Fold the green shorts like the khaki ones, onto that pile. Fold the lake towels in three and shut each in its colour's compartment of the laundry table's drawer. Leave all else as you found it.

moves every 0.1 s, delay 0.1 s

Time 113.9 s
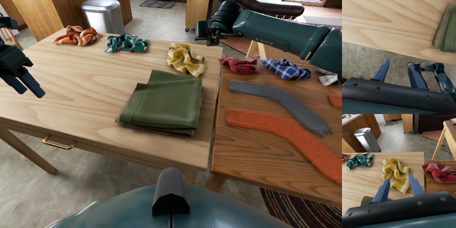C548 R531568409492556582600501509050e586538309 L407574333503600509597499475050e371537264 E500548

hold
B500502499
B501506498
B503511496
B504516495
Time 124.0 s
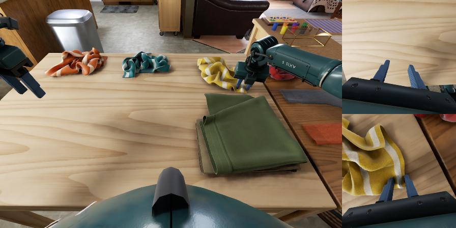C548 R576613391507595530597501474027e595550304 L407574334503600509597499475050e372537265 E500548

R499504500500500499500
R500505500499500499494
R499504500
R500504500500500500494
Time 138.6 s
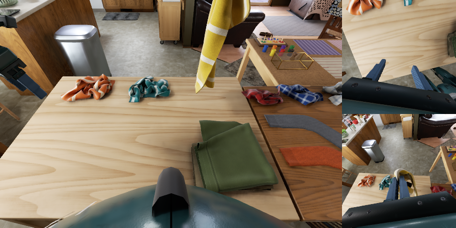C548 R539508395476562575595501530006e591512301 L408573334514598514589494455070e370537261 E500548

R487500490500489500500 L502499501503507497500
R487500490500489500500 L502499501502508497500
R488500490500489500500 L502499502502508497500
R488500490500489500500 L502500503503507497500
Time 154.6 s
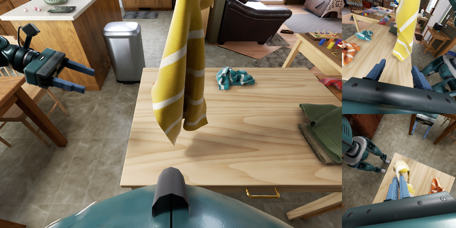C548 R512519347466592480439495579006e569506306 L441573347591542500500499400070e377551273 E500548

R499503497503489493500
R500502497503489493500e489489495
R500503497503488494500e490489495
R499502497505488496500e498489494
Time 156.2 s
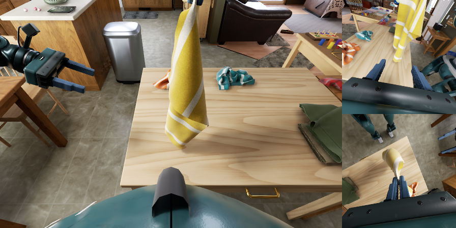C548 R511524342488599500403489520006e573497300 L441573347591542500500499400070e377551273 E500548

R499502496506488500500
R500502496506488500500
R500502496507489500500
R499502496507489500500
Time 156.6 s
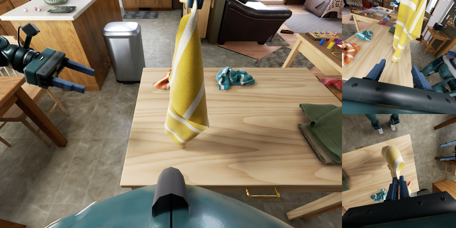C548 R511525340488599507401488501006e577497299 L441573347591542500500499400070e377551273 E500548

R499502496506488500500
R499502496506488500500
R499502497507488500500
R499502496507488500500
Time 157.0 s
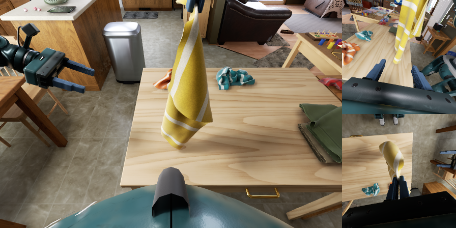C548 R511526339486598515402488483006e581498298 L441573347591542500500499400070e377551273 E500548

R500502496506488500500
R500502495506488501500
R499502495507488500500e510501496
R499502496507489500500
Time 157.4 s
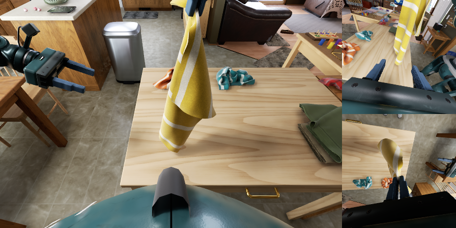C548 R510527337482596522407490465006e585500298 L441573347591542500500499400070e377551273 E500548

R499501496506489500500
R500502496506488500500e509509501
R499501495507488500500
R499501496506489500500
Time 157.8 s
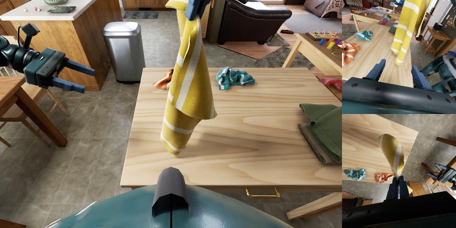C548 R510527335478593528415495448006e589501297 L441573347591542500500499400070e377551273 E500548

R499501496505491500500
R499502497504493500500
R500501498503495500500
hold
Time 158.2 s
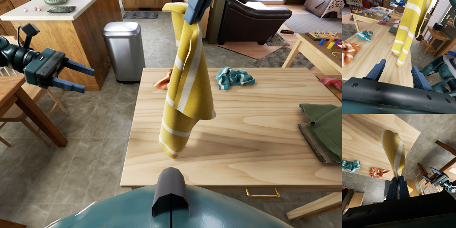C548 R510528334473591532422499437006e592503297 L441573347591542500500499400070e377551273 E500548

hold
hold
hold
hold
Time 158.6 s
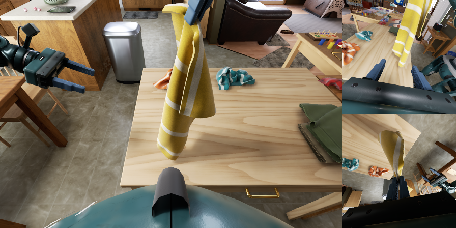C548 R510528333473591532424500435006e593504296 L441573347591542500500499400070e377551273 E500548

hold
hold
hold
hold
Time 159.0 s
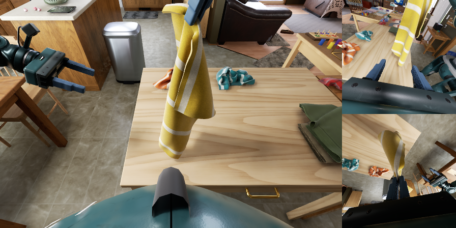C548 R510528333473591532424500435006e593504296 L441573347591542500500499400070e377551273 E500548

hold
hold
hold
hold
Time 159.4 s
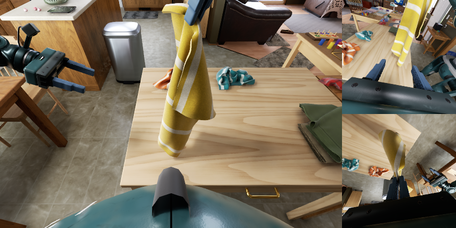C548 R510528333473591532424500435006e593504296 L441573347591542500500499400070e377551273 E500548

hold
hold
hold
hold
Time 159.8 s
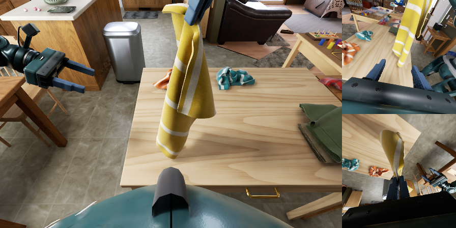C548 R510528333473591532424500435006e593504296 L441573347591542500500499400070e377551273 E500548

hold
hold
hold
hold
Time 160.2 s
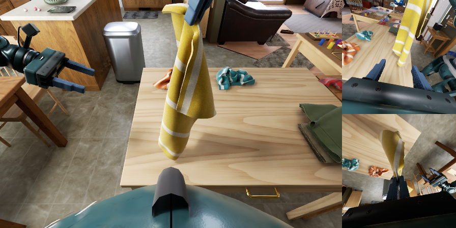C548 R510528333473591532424500435006e593504296 L441573347591542500500499400070e377551273 E500548

hold
hold
hold
hold
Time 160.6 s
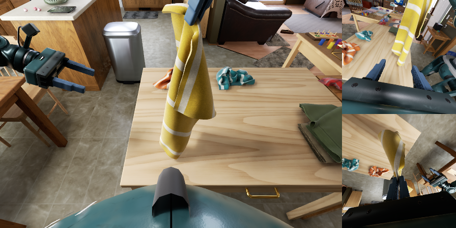C548 R510528333473591532424500435006e593504296 L441573347591542500500499400070e377551273 E500548

hold
hold
hold
hold
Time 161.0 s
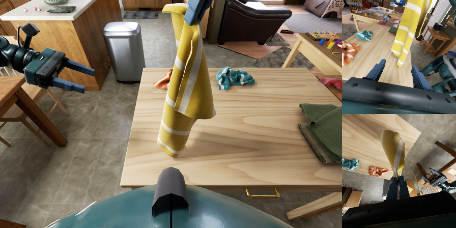C548 R510528333473591532424500435006e593504296 L441573347591542500500499400070e377551273 E500548

hold
hold
hold
hold
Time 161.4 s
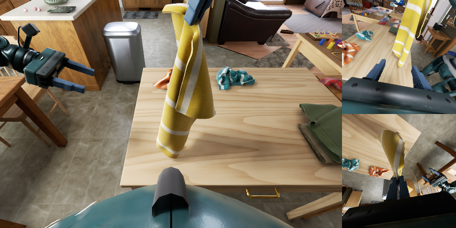C548 R510528333473591532424500435006e593504296 L441573347591542500500499400070e377551273 E500548

hold
hold
hold
hold
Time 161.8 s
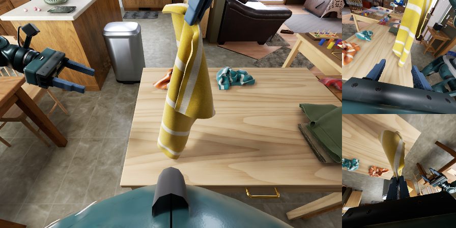C548 R510528333473591532424500435006e593504296 L441573347591542500500499400070e377551273 E500548

hold
hold
hold
L502500495500499499466
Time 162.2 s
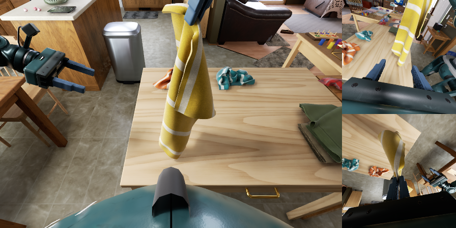C548 R510528333473591532424500435006e593504296 L441573347591542500500499400070e377551273 E500548

L505499489500499498500
L508499481500498497500
L510499476500497495500
L514499472500497494500
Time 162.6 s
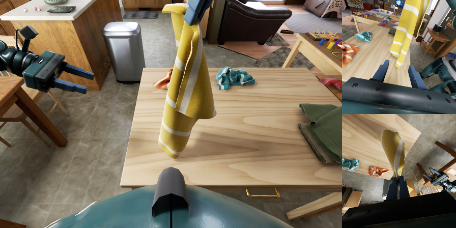C548 R510528333473591532424500435006e593504296 L443573342592539501502499400048e374551268 E500548

L517498471501497494500
L519498472501497493500
L520499474500497493500
L521500478500496493500
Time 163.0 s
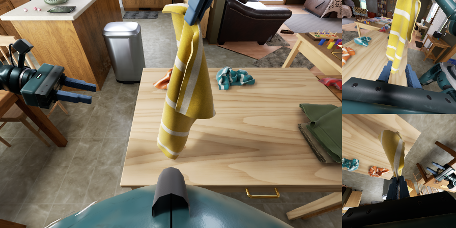C548 R510528333473591532424500435006e593504297 L451572330595530506507500400036e370550257 E500548

L522500481501496493500
L523499485501497494500
L523499490500497494500
L524499494500497495500
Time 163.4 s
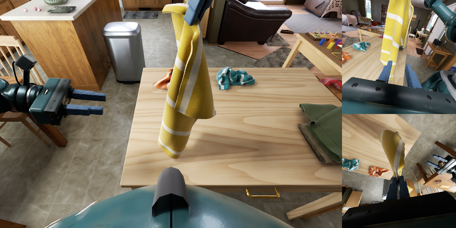C548 R510528333473591532424500435006e593504297 L460572322597521512512500401036e368549252 E500548

L526500496500498497500
L528500498501499498500
L529501499501499498500e507518513
L530501498500499498500e509522513
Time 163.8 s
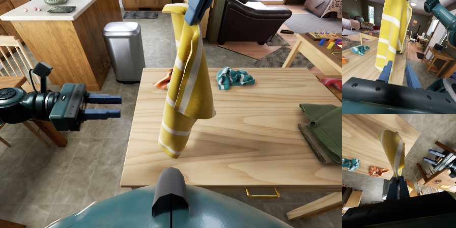C548 R510528333473591532424500435006e593504297 L472572320598516515515500401036e370553255 E500548

L530501498500499498500e511523514
L529500499e511520515
L527500500500499499500
L521500500500499499500
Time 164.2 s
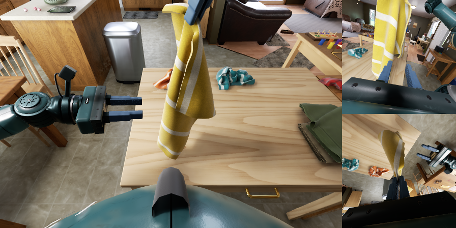C548 R510528333473591532424500435006e593504297 L484572320598513516516499401036e374562261 E500548

L514501499
L506500500
L502500500
hold
